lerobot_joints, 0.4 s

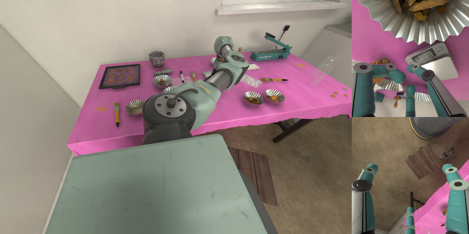R joints 113 8 -97 75 -105 114 118, 522 3 257, 0 0 -100, 0 100 0, 142, tips 0 -82 147, 71 41 147, -71 41 147. L joints 81 35 90 43 88 87 74, 474 766 42, 28 20 -94, -96 3 -28, 9, tips 0 0 147, 16 -9 108, -17 -9 109. Torso joints 254. Camera 39 77 532, 10 60 -79, 99 -17 0
{"right_j1.pos": 113.1, "right_j2.pos": 8.4, "right_j3.pos": -96.6, "right_j4.pos": 74.9, "right_j5.pos": -104.8, "right_j6.pos": 113.8, "right_j7.pos": 118.2, "right_grip.pos": 100, "right_thumb_x.pos": 0.0, "right_thumb_y.pos": -81.8, "right_thumb_z.pos": 146.7, "right_index_x.pos": 70.7, "right_index_y.pos": 40.7, "right_index_z.pos": 146.7, "right_middle_x.pos": -70.7, "right_middle_y.pos": 40.7, "right_middle_z.pos": 146.7, "left_j1.pos": 80.6, "left_j2.pos": 35.2, "left_j3.pos": 90.4, "left_j4.pos": 42.7, "left_j5.pos": 87.7, "left_j6.pos": 86.9, "left_j7.pos": 74.4, "left_grip.pos": 7, "left_thumb_x.pos": 0.0, "left_thumb_y.pos": 0.2, "left_thumb_z.pos": 146.6, "left_index_x.pos": 16.4, "left_index_y.pos": -9.4, "left_index_z.pos": 108.5, "left_middle_x.pos": -16.8, "left_middle_y.pos": -9.2, "left_middle_z.pos": 108.5, "t1.pos": 254.2}

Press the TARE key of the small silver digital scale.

{"right_j1.pos": 113.1, "right_j2.pos": 8.4, "right_j3.pos": -96.6, "right_j4.pos": 74.8, "right_j5.pos": -104.8, "right_j6.pos": 113.8, "right_j7.pos": 118.2, "right_grip.pos": 100, "right_thumb_x.pos": 0.0, "right_thumb_y.pos": -81.8, "right_thumb_z.pos": 146.7, "right_index_x.pos": 70.7, "right_index_y.pos": 40.7, "right_index_z.pos": 146.8, "right_middle_x.pos": -70.7, "right_middle_y.pos": 40.7, "right_middle_z.pos": 146.8, "left_j1.pos": 78.4, "left_j2.pos": 35.7, "left_j3.pos": 91.7, "left_j4.pos": 41.0, "left_j5.pos": 89.5, "left_j6.pos": 84.7, "left_j7.pos": 75.7, "left_grip.pos": 7, "left_thumb_x.pos": 0.0, "left_thumb_y.pos": 0.1, "left_thumb_z.pos": 147.3, "left_index_x.pos": 16.5, "left_index_y.pos": -9.6, "left_index_z.pos": 108.6, "left_middle_x.pos": -16.9, "left_middle_y.pos": -9.2, "left_middle_z.pos": 108.5, "t1.pos": 254.2}
